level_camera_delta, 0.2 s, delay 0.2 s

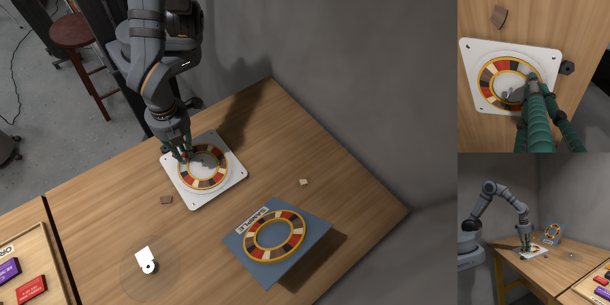R -125 633 323, 8 99 -6, -99 9 10, 26. Base. Camera 681, 2 89 46, 100 -2 0

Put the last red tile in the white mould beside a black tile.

R501505500500501500495 B500500500
